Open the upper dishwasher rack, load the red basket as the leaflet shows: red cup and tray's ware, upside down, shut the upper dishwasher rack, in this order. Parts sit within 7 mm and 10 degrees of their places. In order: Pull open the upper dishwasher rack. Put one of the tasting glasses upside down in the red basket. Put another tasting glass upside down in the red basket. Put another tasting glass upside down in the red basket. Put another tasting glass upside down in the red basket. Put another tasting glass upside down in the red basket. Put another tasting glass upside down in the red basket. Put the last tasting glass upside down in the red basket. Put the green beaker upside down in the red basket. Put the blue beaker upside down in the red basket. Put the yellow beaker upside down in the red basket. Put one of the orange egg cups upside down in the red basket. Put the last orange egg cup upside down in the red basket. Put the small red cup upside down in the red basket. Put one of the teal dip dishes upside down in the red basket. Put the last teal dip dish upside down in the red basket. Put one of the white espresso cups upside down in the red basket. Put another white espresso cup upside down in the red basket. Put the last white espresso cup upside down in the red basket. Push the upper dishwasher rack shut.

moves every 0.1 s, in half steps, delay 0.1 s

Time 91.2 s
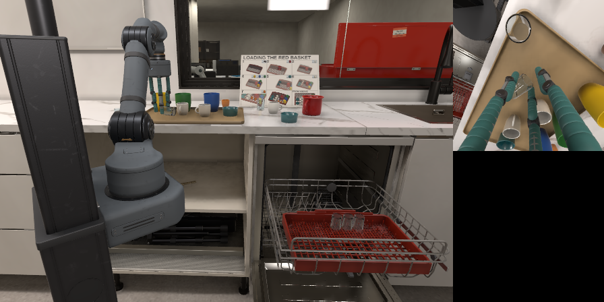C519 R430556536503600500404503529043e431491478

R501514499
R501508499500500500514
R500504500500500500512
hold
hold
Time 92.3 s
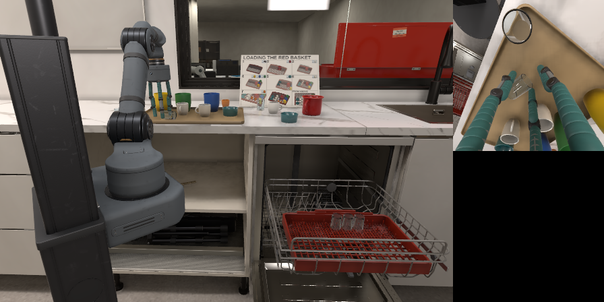C519 R430559536504600499404504528055e430491479

R504474499504500513500
R506474497506500527500
R510474496510500540500
R514476495514500550500
R516480493517500558504
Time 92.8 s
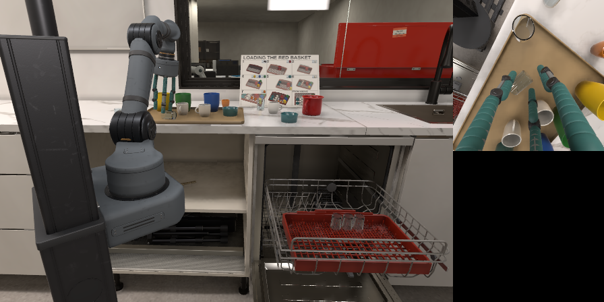C519 R432552535480598505406480527055e437489475

R520482492520502561500
R526482492520502561508
R529482489518500560500
R536486488517500558506
R546488487517500558500
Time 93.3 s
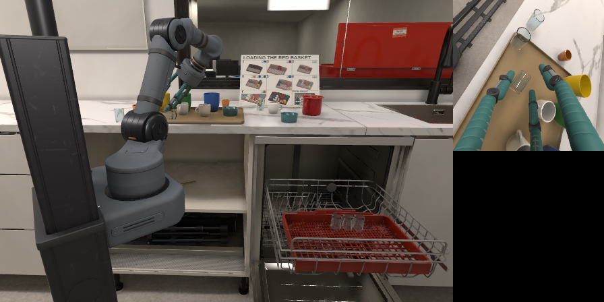C519 R438548533432571520432429519065e457486468

R551490487517500556500
R554492487513500548500
R550494489510500540500
R537496492508500528500e558534514
R524498496505500517500
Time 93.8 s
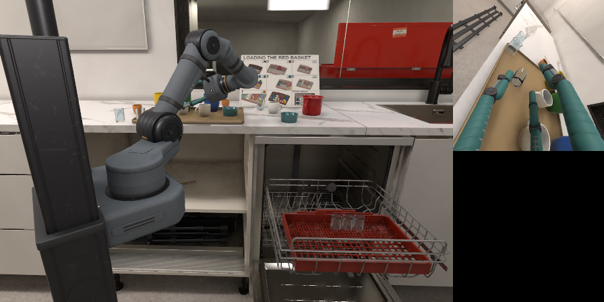C519 R452545530409531527470405509069e482493471

R510500499503500509500
hold
hold
hold
R494506500
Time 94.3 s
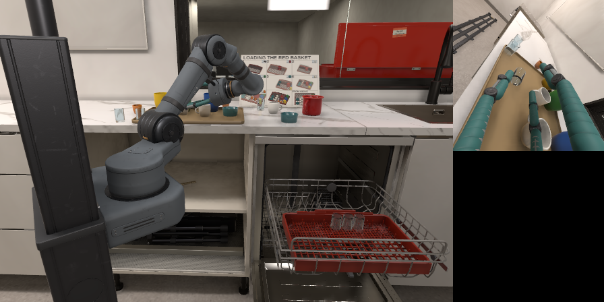C519 R454545529407525528476403507069e487497473

R487512501499500499495
R477520505
R469528508500500497492
R464534509
R463536510
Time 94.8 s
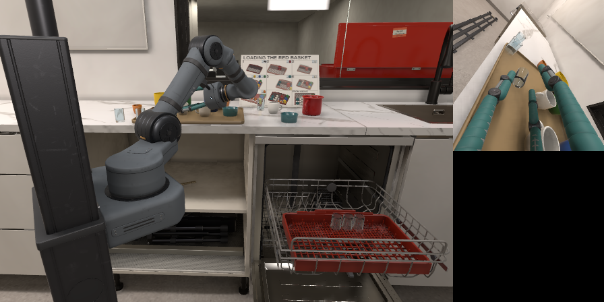C519 R448550530407526528475403507060e484497474

R469532508
R476524506
R484514504
R493506501500502500460
R499502501500502500460
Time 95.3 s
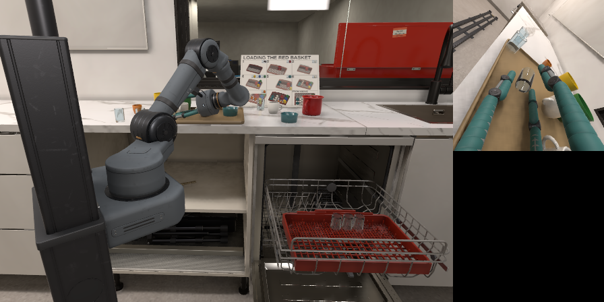C519 R441557532408526528475403507060e481499478

R499500501500500500460
R499500501499500499460
R500500500499500499460
R501500499500500500460
R500500500500500500460
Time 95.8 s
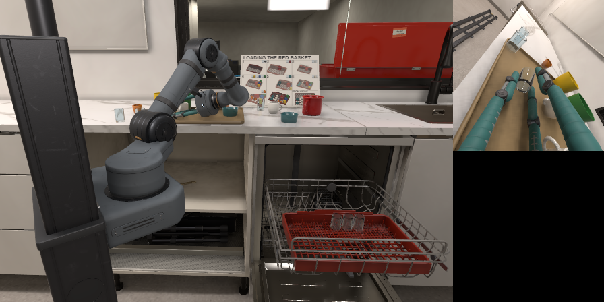C519 R441557532408527528474404508043e480499477

R500500500500500500460
hold
hold
R500492500
R503482500
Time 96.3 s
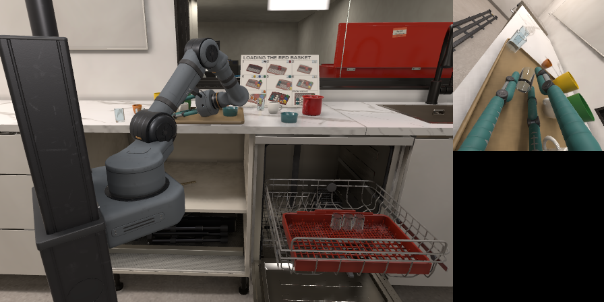C519 R441557532408527528475404508042e480499477

R510464499
R516452499
R516456499
R511470500
R508484500
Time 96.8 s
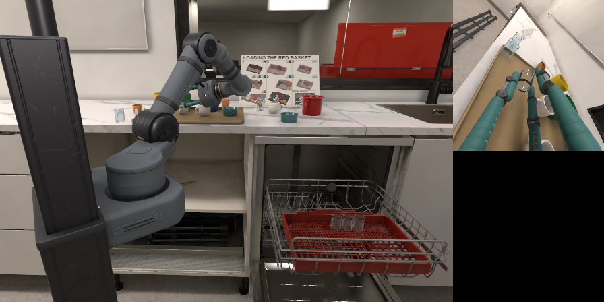C519 R444547532408527528474404508042e479495474

hold
hold
hold
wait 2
R505496487501500499500
R512490472503500494500
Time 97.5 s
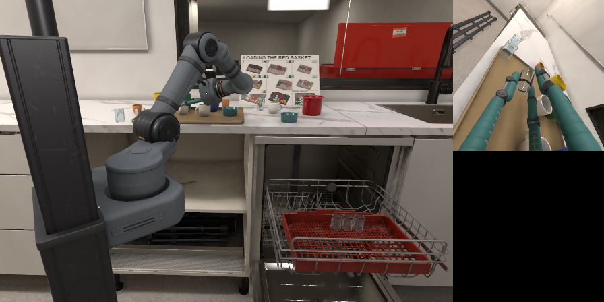C519 R445546532408527528475404508042e480495474

R525482448506500489500
R541478428508498482500
R559482411511496476500
R573494403512494469500
R584508406512494466500e507478444
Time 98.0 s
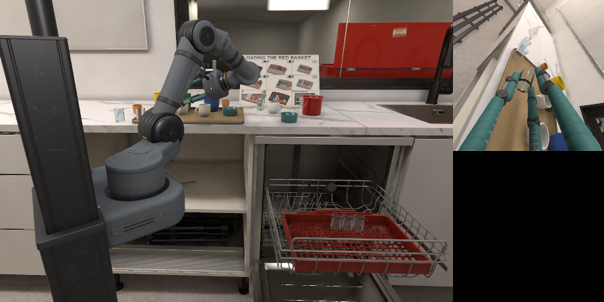C519 R454542517412537531461408502042e479487460

R591522413512492464500
R597536425512490461500
R605548431512488461500
R609558438511488459500
R608564445511488459500
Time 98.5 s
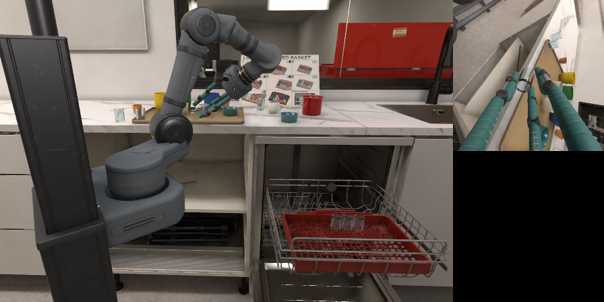C519 R479548495427561532433427487042e483483447

R606568452510488458500
R609570458508488456500
R611574463507486458500
R611578466505486459500
R611580469502486459500
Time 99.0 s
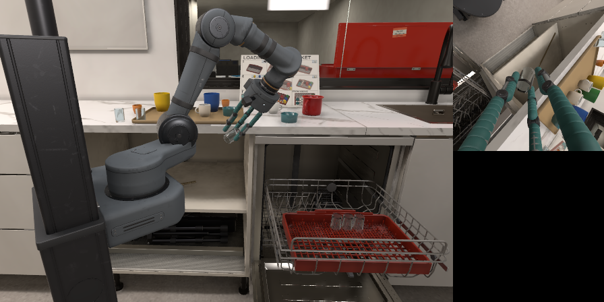C519 R508567482449580532414457472042e493485443

R608580472502486459500
R607580476502484459500
R609582479501484460500e534532507
R609584482500484462500
R605584486497484462500
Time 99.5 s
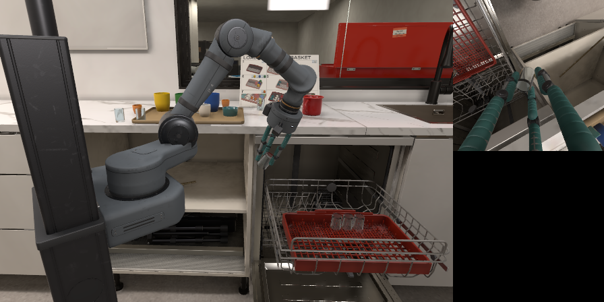C519 R537588475475592529410489458042e505492443

R606584487497486462500
R606584490495486463500
R606586493494484464500
R606586498494484467500
R605584503494486470500
